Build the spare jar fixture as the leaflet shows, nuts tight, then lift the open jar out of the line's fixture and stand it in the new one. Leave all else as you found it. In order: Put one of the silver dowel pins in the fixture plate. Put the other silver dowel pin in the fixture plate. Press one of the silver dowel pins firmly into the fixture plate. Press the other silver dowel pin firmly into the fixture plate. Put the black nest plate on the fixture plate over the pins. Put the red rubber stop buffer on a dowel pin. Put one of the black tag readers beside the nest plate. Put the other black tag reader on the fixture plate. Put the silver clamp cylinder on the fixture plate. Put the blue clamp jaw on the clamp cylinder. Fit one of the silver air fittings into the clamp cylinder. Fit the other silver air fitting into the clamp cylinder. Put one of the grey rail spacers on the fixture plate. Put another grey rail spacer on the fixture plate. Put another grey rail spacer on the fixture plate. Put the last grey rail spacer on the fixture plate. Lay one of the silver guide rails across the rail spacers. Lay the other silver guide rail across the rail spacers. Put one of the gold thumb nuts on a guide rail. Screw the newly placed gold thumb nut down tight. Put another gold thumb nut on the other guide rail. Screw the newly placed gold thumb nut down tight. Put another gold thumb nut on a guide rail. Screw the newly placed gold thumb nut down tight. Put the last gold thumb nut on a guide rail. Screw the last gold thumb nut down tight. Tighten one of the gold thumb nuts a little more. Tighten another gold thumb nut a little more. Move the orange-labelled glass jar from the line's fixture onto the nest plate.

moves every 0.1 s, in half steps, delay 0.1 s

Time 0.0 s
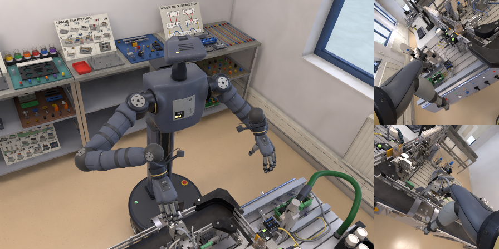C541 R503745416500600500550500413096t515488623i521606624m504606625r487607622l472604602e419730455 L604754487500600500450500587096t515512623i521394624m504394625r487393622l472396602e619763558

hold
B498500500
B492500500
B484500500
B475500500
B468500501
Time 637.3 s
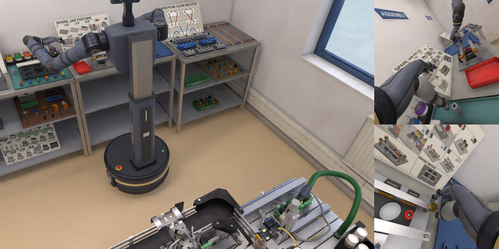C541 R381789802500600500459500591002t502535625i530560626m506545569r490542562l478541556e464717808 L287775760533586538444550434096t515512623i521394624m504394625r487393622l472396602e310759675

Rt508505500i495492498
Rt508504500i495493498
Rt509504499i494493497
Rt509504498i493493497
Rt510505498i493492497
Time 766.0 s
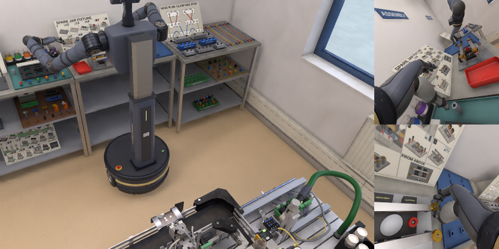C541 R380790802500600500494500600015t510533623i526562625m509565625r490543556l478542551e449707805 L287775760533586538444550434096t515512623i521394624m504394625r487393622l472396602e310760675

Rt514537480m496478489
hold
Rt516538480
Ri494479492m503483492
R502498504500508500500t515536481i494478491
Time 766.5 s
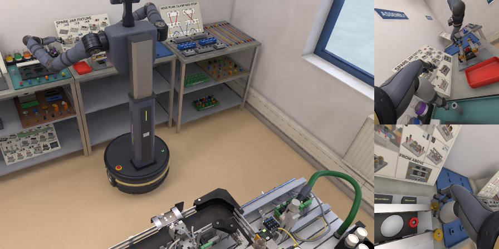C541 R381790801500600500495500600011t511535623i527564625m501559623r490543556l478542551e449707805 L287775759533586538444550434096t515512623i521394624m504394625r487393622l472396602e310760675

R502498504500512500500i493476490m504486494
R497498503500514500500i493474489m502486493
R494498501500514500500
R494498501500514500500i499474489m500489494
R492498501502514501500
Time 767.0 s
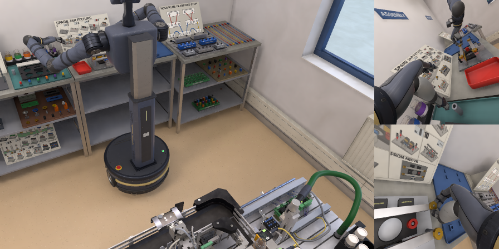C541 R382790802501600500508500600011t514534623i519566626m506556623r490543556l478542551e447708805 L287775760533586538444550434096t515512623i521394624m504394625r487393622l472396602e310760675

R492498501502512501500m500492496
R487498503500510503500i494471487m500501501
R485498503499506502500t509533482i492472488m500498499
hold
hold
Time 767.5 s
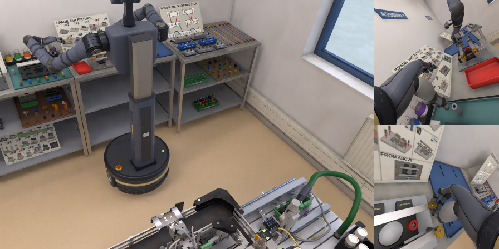C541 R382790801501600500516500599004t514536623i535563625m505548618r490543556l478542551e445709804 L287775759532586538444550434096t515512623i521394624m504394625r487393622l472396602e310760675

Rt512533482i485473487
R497502500500500500500
hold
Rt513533482i491471487
R497500500
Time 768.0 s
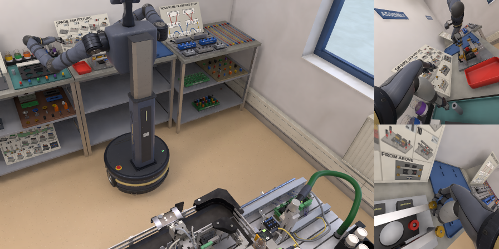C541 R382790801501600500517500599006t514536623i524567626m505548618r490543556l478542551e445709804 L287775759533586538444550434096t515512623i521394624m504394625r487393622l472396602e310760675

R500500500500500500500
Rm500501501
Rt512532483i496471488m500500501
Ri496470488m500499500
hold
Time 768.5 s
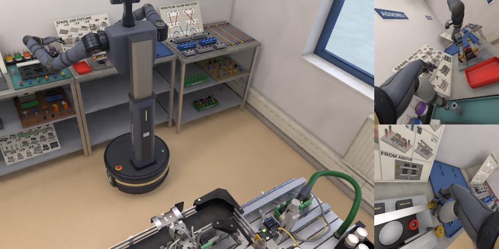C541 R383790801502600500517500599005t517536623i531566626m505547618r490543556l478542551e445709804 L287775759533586538444550434096t515512623i521394624m504394625r487393622l472396602e310760675

Ri489469486
hold
R490500500 L496502499
R500500500500500500500i494469486m500501500
Ri496470487
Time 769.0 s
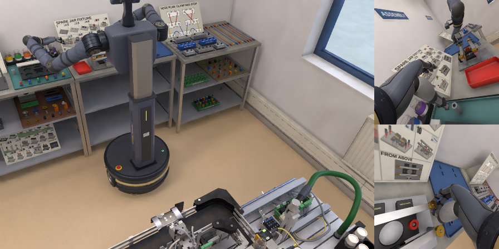C541 R383790801501600500517500599005t516537623i524568626m505546618r490543556l478542551e445709804 L287775759533586538444550434096t515512623i521394624m504394625r487393622l472396602e310760675

hold
hold
Rt502531483i500477492m500497499
hold
Rt501523487m500496499
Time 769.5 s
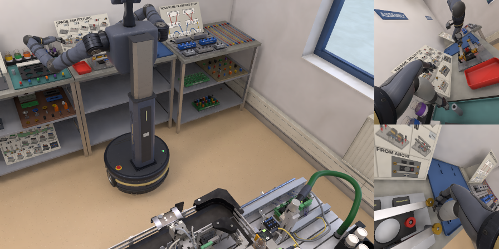C541 R385790800502600500518500598000t518551617i520555623m505546618r490543555l478542551e446709804 L288774759532586538444550434096t515512623i521394624m504394625r487393622l472396602e310760675

Ri500484493m500496499
Rt502518490i499485493r500500501
Rt500504498i500494498m500506503r500499503l500499501
Rt497482505i501510501m500519506r500499504l501498506
Rt497469507i502517502m501526508r500499507l500498507
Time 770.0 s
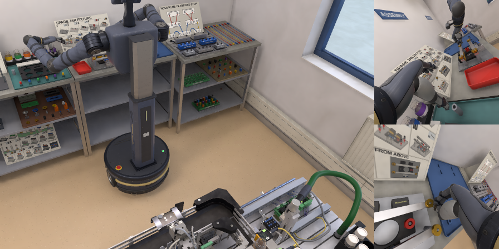C541 R385790801502600500518500598000t517551618i521556624m506547618r490542558l479541553e446709804 L287775759532587538444550434096t515512623i521394624m504394625r487393622l472396602e310760675

Rt497465507i503519502m501521507r500500507l500498507
Rt500462506i502514501m500516503r500500504
Rt502482500i501505500r500499504
R503500500t501498500i500499500m500505500 L503498500
R506500502t500505500i500498500 L506498502
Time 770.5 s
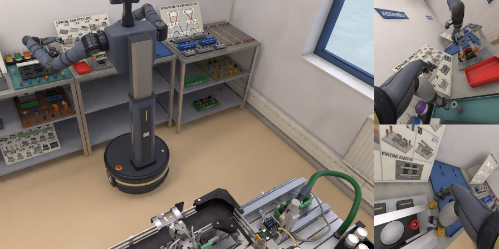C541 R382790801501600500517500599045t515514624i524575625m506573625r490541566l479539560e445709804 L286775759533586538444550434096t515512623i521394624m504394625r487393622l472396602e310760675

Rt500506500
R499494502
R490480502500498503500t500502500
R486468504 L498500499
R492468504
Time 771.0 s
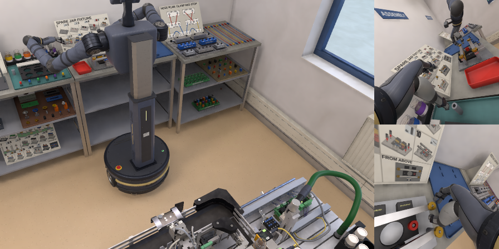C541 R381786802500600500516500599038t515520624i524574625m507573625r490540566l479539560e446707804 L287775759533586538444550434096t515512623i521394624m504394625r487393622l472396602e310760675

R497474500
R498486499 L500500497
hold
R501500498
hold
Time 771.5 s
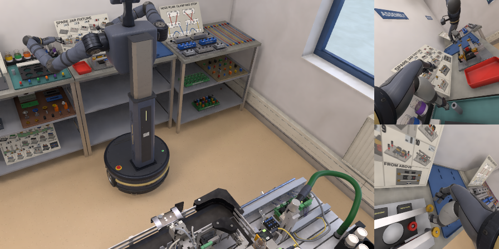C541 R381783801500600500516500599038t515520624i524574625m507573625r490540566l479539560e446705804 L287775759533586538444550434096t515512623i521394624m504394625r487393622l472396602e310760675

R500500500500498500500
R495500493500492500500
R487498484500486500500
R480498476500480500500
R477498471500474500500
R474498469500470500500
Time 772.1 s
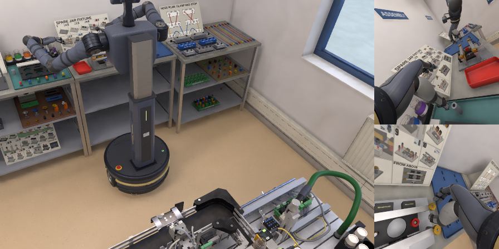C541 R377782798500600500504500600038t515520624i524574625m507573625r490540566l479539560e444704803 L287775759533586538444550434096t515512623i521394624m504394625r487393622l472396602e310760675

R474498469500472500500
R475498470499472502500
R475498470499472502500
R477500468500472500500
R477500468500472500500
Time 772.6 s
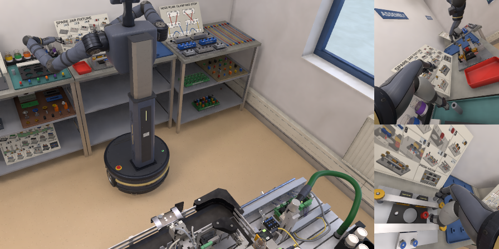C541 R370782789500600500476500597038t515520624i524574625m507573625r490540566l479539560e441703802 L287775759533586538444550434096t515512623i521394624m504394625r487393622l472396602e310760675

R475498467500470500500
R475498467500470500500
R475498467499472502500
R474498469499472502500
R473498470500472500500
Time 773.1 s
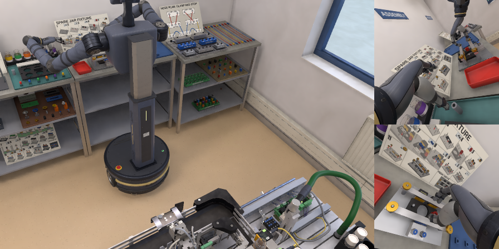C541 R363782780500600500450500587038t515520624i524574625m507573625r490540566l479539560e437702800 L287775759533586538444550434096t515512623i521394624m504394625r487393622l472396602e310760675

R473500470500472500500
R474500469499472502500
R474500466499472502500
R472500465500474500500
R472502465500480500500
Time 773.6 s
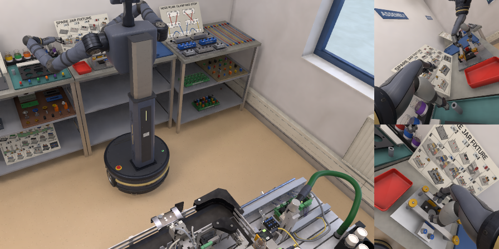C541 R356782771500600500429500570038t515520624i524574625m507573625r490540566l479539560e433702798 L287775759533586538444550434096t515512623i521394624m504394625r487393622l472396602e310760675

R470506461499488502500
R470510463
R477510471
R487508482
R495504491
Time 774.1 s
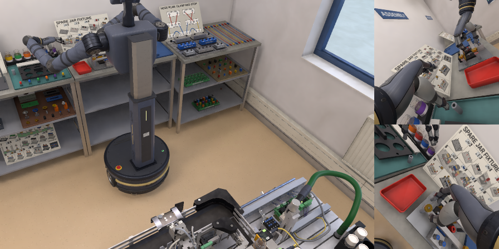C541 R348784762500600499424501564038t515520624i524574625m507573625r490540566l479539560e426705794 L287775759533586538444550434096t515512623i521394624m504394625r487393622l472396602e310760675

L502498501
hold
hold
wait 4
R500500503
hold
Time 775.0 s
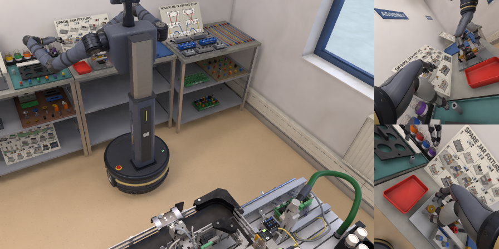C541 R348784761500600499424500565038t515520624i524574625m507573625r490540566l479539560e425705794 L287775759533586538444550434096t515512623i521394624m504394625r487393622l472396602e310760675

hold
R503508497
R502518494t500504500i500495500m500496500
R502524494t500505499i500497499m500498499r500500499
R503524497t501517496i499491498m499492498r500500497l500501498
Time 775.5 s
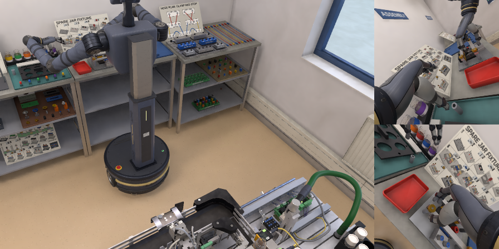C541 R348787761500600499424500565035t515522624i524571625m507572625r490540566l479539560e425707793 L287775759533586538444550434096t515512623i521394624m504394625r487393622l472396602e310760675

Rt500503500i500498500m500498500r500500499l500501500
R503504500t501512497i499493499m500493498r500500499l500501498
Rt501512497i499494499m500494498r500500497l500500497
Rt502523492i498487497m499488496l501500497
Rt503529487i498483494m499484494
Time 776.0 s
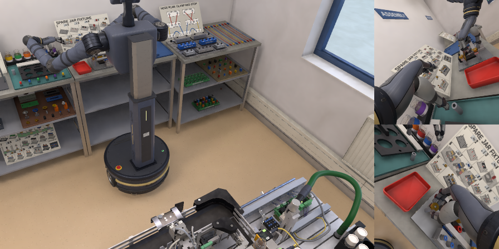C541 R349789761500600499424500565019t516532623i523566625m506567624r490541563l479540557e424708793 L287775759533586538444550434096t515512623i521394624m504394625r487393622l472396602e310760675

Rt503529487r500500497l501501498
Rt504531486i498482494m500483494l500500498
Rm500483493r500501497l500500498
Rt504531485r500501497l500500498
Rl500501498
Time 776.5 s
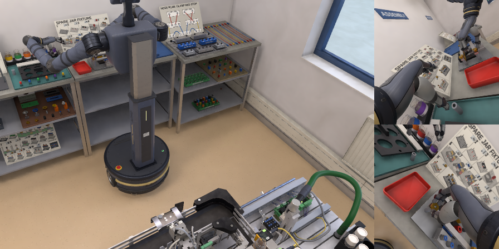C541 R349789761500600499424500565016t516533623i524564625m506565624r490541559l479540553e424708793 L287775759533586538444550434096t515512623i521394624m504394625r487393622l472396602e310760675

hold
Rr500501498l500501499
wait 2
R500500500500506500500
R500500500500514500500
R501500498500518500500 L500500500
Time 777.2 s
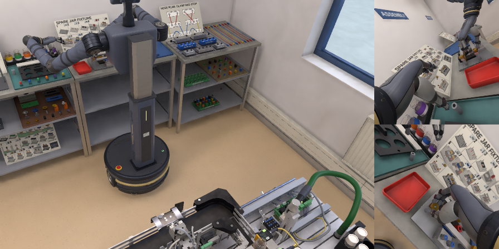C541 R348789761500600500427500568016t515533623i524564625m506565624r490542556l479541552e424709793 L287775759533586538444550434096t515512623i521394624m504394625r487393622l472396602e310760675

R501500498500520500500e489516494
R502500501500520500500e497532497 Le500500500
R503500503500520500500e500542500
R503498503501520498500e500546497
R503500503501520498500t508531486m499481492r500501499l500501499e498540496
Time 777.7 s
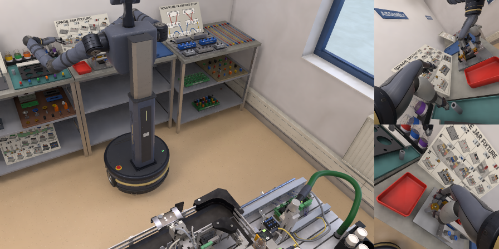C541 R348789760500600500441500580016t512533623i525563625m507566625r490542556l479541552e422717792 L287775759533586538444550434096t515512623i521394624m504394625r487393622l472396602e310760675

R504500501500520500500e498540493
R504498501500518500500t510531485e499542494
R504500501500514500500 L503498503
R506500502500510500500e501520496
R504500501501508498500 L501498498
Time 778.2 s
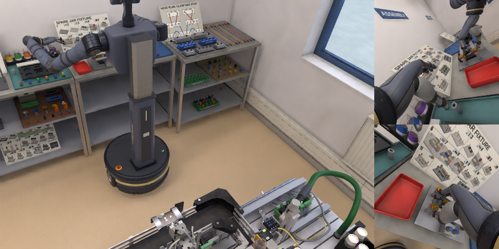C541 R348789760499600500452500588016t515534623i525563625m507567625r490543555l478542551e422726790 L287775760533586538444550434096t515512623i521394624m504394625r487393622l472396602e310760675

R506500502501508498500e498516496
R506500502500508500500
R506500502498508499500e503516497
R506500502498508499500 L502496501
R507500503500508500500e503516497
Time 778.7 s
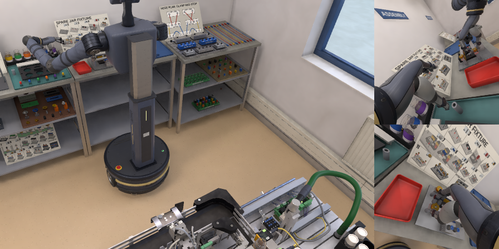C541 R348789760499600499458500591016t516534623i525562625m507567625r490543555l478542551e421729789 L286775759533586538444550434096t515512623i521394624m504394625r487393622l472396602e310759675

R509500502501508498500
R509500502501508498500t506530486m498480491
R509500502500508500500
R509500502500508500500
R509500502498508499500
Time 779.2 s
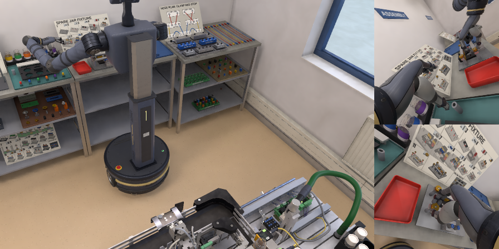C541 R348789760499600500463500593015t517534623i525562625m507567625r490543555l478542551e421731788 L286775759533586538444550434096t515512623i521394624m504394625r487393622l472396602e310760675

R509500502498508499500
R509500502501508498500
R509500502501508498500
R509500502500508500500
R509500502500508500500
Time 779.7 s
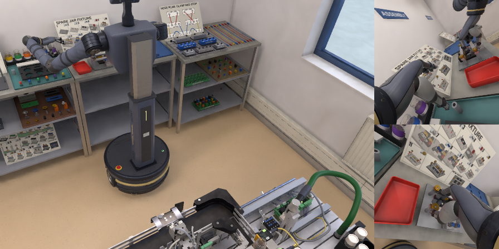C541 R348789760499600500469500595015t517534623i525562625m507567625r490543555l478542551e420732787 L286775759533586538444550434096t515512623i521394624m504394625r487393622l472396602e310760675

R509500502500508497500
R509500502500508497500
R509500502500508500500
R509500502500508500500e500510497
R509500502500508500500
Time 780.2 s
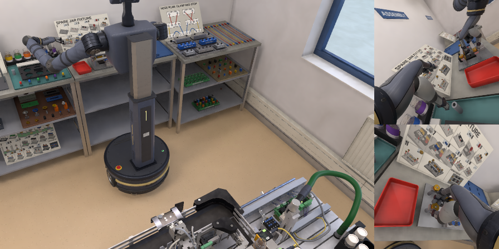C541 R348789760499600500474500597015t517534623i525562625m507567625r490543555l478542551e419733786 L286776759533586538444550434096t515512623i521394624m504394625r487393622l472396602e310760675

R509500502500508500500
R509500502500508497500
R509500502500508497500
R509500502500510500500
R509500502500510500500
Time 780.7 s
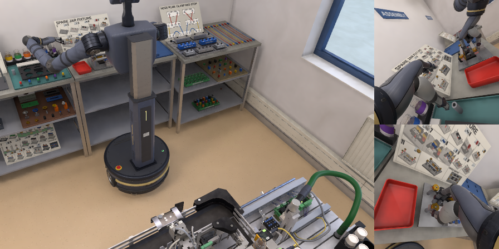C541 R347789760499600500480500598015t517534623i525562625m507567625r490543555l478542551e418734784 L286775759533586538444550434096t515512623i521394624m504394625r487393622l472396602e310760675

R509500502500508500500
R509500502500508497500
R510500500500508497500t505530486m499479490
R510500500500508500500
R510500500500508500500
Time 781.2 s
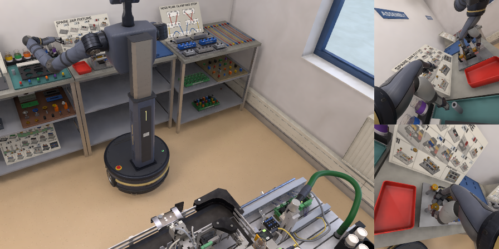C541 R347789761499600500486500599016t516534623i525562625m508567625r490543555l478542551e417734783 L286776759533586538444550434096t515512623i521394624m504394625r487393622l472396602e310760675

R510500500498508499500
R510500500500508497500
R510500500501510498500e494494498
R510500500500514500500
R510500500498518499500
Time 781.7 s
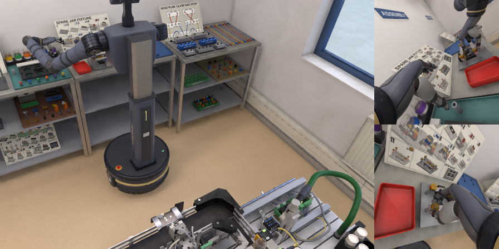C541 R347789761499600500493500600016t515534623i525562625m509567625r490543555l478542551e415734782 L286776759533586538444550434096t515512623i521394624m504394625r487393622l472396602e310760675

R510500500498516499500
R510500500501510498500
R510500500501508498500t509530485m496478489
R510500500500508500500
R512500502498510499500
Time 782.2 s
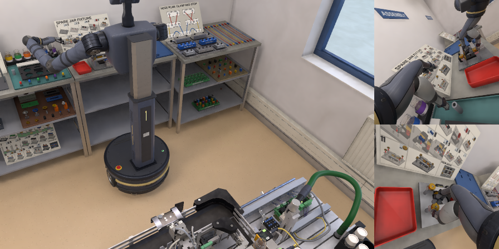C541 R347789761499600500502500600016t515534623i525561624m508567625r490543555l478542551e414734781 L286775759533586538444550434096t515512623i521394624m504394625r487393622l472396602e310760675

R504498501500500500500
hold
R506498499
hold
hold
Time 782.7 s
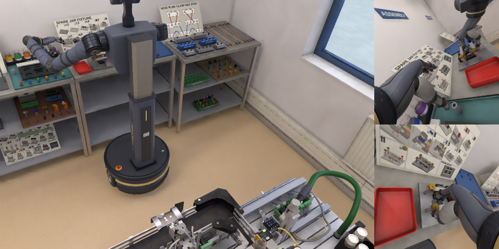C541 R347789761499600500501500600015t516533623i525561624m507567624r490543555l478542551e414734781 L286775759533586538444550434096t515512623i521394624m504394625r487393622l472396602e310760675

R503498500500500500500
hold
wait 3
R501498498500500500500
hold
hold
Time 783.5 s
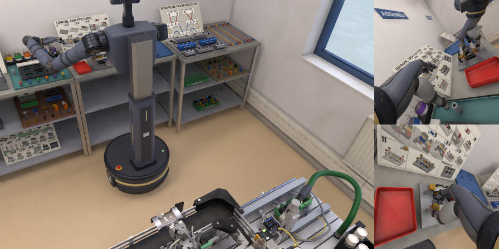C541 R347789761499600500500500600015t516533623i524561624m507567625r490543555l478542551e414734781 L287775759533586538444550434096t515512623i521394624m504394625r487393622l472396602e310760675

hold
Rt505519493i498491497m499486495
Rt501503499i500499499m500497499
Rt500499500i500501500m500501500
Rt500498500i500502500m500502500
Rt501497500i500503500m500503500
R502500501t500492500i500506500m500505500r500499501l500499501
R502500501t500489501i500511501m499509500r500499502l501497503
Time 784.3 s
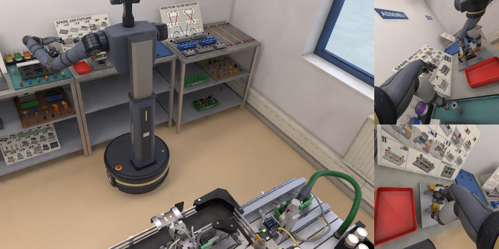C541 R347789761499600500501500600024t516529623i525566625m507571625r490543556l478542551e414734781 L287775759533586538444550434096t515512623i521394624m504394625r487393622l472396602e310760675

Ri499510501m499506500r500499505l500499504
Ri499506500m499501500r500499504l501497504
Rt499497501i499501500m500497500r500499507l500499506
R500494500
R503482500500502500500r500499505
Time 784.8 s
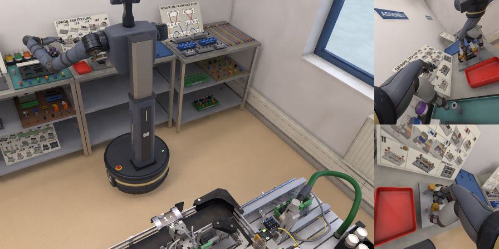C541 R347789761499600500501500600040t515519624i524575625m506575625r490541564l479539558e414734781 L287775759533586538444550434096t515512623i521394624m504394625r487393622l472396602e310760675

R507468501
R515454504500496500500l500500501
R524448509500488500500e517456529
R533452514500482500500e527446540
R540456517500480500500
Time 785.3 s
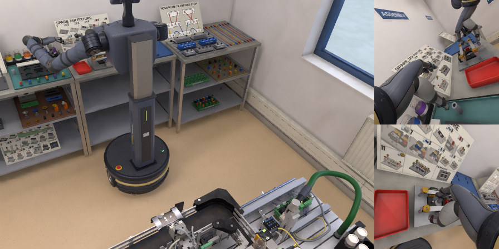C541 R352777762498600500493500600040t515519625i524574625m507574625r490540566l478539560e418725787 L287775759533586538444550434096t515512623i521394624m504394625r487393622l472396602e310760675

R545458518500478497500e543454542
R542458518500478497500e542438537
R536464513500480497500e539434529 Le503492500
R529472508500484500500e532442521
R521480506500490500500e526458516
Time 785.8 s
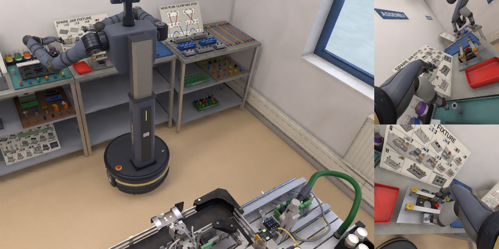C541 R363767766499600500474500597040t515519625i524574625m507574625r490540566l478539560e428709796 L287775759533586538444550434096t515512623i521394624m504394625r487393622l472396602e310760675

R511486506498494499500
hold
R502500501
hold
hold
R500498500 L500496500
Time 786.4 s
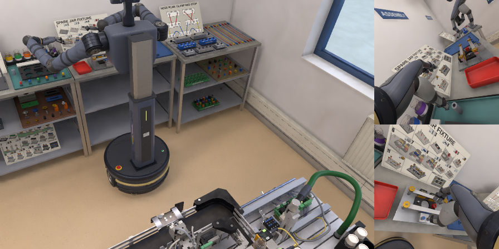C541 R364765767500600499472500596040t515519625i524574625m507574625r490540566l478539560e431707797 L287775759533586538444550434096t515512623i521394624m504394625r487393622l472396602e310760675

R500490500e500484500 L500490500
R501476498 L500478500
R501464498e498464499 L501466498e498474499
R501456498e500454500 L501454498e498462499
R500448500e500450500 L500446500e497454500
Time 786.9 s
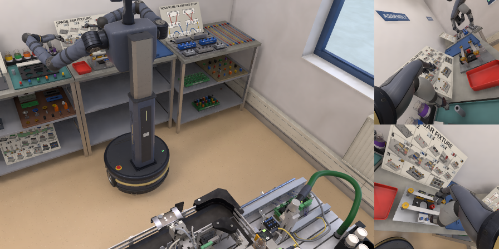C541 R364758767500600500472500596040t515519625i524574625m507574625r490540566l478539560e431698797 L287768759533586538444550434096t515512623i521394624m504394625r487393622l472396602e310753675

R500456500e500458500 L502454501e499458502
R500460500e500460500 L502460501e500460500
R500462500e500462500 L500462500e500460500
R500460500e500460500 L500460500e500460500
R500460500e500460500 L500460500e500460500
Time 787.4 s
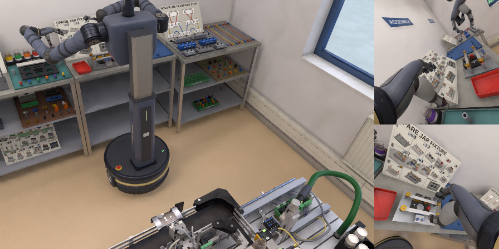C541 R364746767500600499472500596040t515519625i524574625m507574625r490540566l478539560e431687797 L287756759533586538444550434096t515512623i521394624m504394625r487393622l472396602e310742675

R502460501e500460500 L501460498e500460500
R502462501e500460500 L500460500e500460500
R500462500e500462500 L502460501e500462500
R501462498e498464499 L500464500e500464500
R501462498e500464500 L500464500e500464500
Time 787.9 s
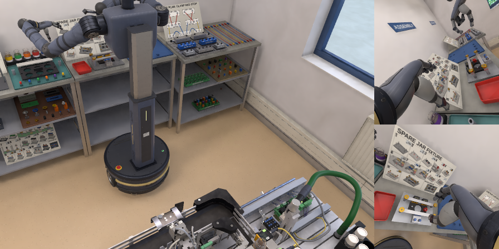C541 R364735767500600499472500596040t515519625i524574625m507574625r490540566l478539560e431676797 L287745759533586538444550434096t515512623i521394624m504394625r487393622l472396602e310731675

R500466500e500464500 L500466500e502464501
R500468500e500466500 L500468500e503464500
R500476500e497472500 L501476498e503468500
L503488500
hold
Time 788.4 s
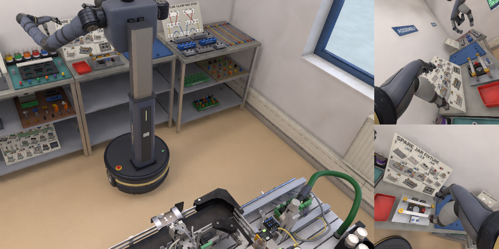C541 R364728767500600500472500596040t515519625i524574625m507574625r490540566l478539560e430668797 L287738759533586538444550434096t515512623i521394624m504394625r487393622l472396602e310723675

hold
hold
hold
L500498500
B498500502
B495500508
